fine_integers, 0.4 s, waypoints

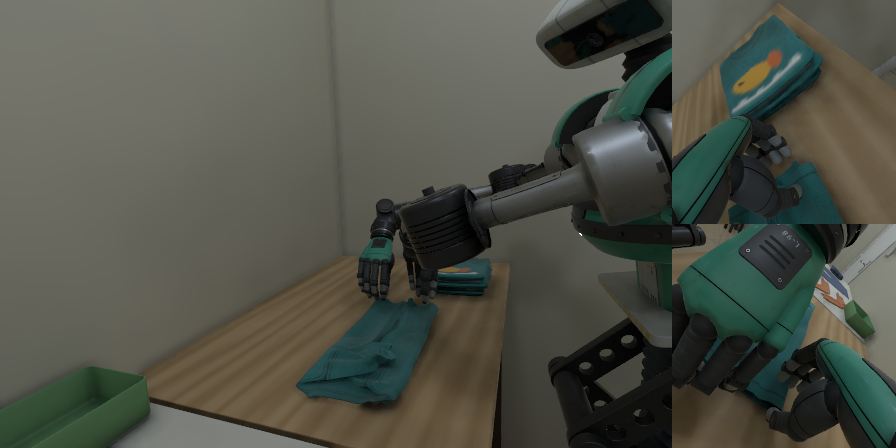R 501 -235 837, 0 14 -99, -2 99 14, 32, tips 15 23 124, 21 70 125, 3 70 125, -13 71 122, -28 73 109. L 394 -233 837, 0 11 -99, 6 99 11, 35, tips 14 -22 125, 21 -72 126, 4 -72 125, -13 -72 122, -27 -74 109. Base. Camera 258 718 1160, 35 -93 -15, -94 -34 -6
50052,-23491,83654,392,-31337,-2126,3243,1457,2290,12430,2103,7031,12537,349,7033,12504,-1281,7113,12171,-2801,7272,10921,39356,-23322,83672,916,31338,1757,3506,1447,-2176,12453,2113,-7212,12568,392,-7151,12549,-1251,-7183,12207,-2710,-7414,10941,0,0,0

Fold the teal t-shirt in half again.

50011,-23404,81492,381,-31255,-2157,3196,1468,2264,12432,2101,7037,12535,352,7040,12501,-1279,7119,12168,-2793,7208,10922,39439,-23174,81390,903,31345,1759,3481,1458,-2152,12454,2110,-7218,12566,395,-7157,12545,-1248,-7188,12203,-2704,-7432,10941,-2,-1,0
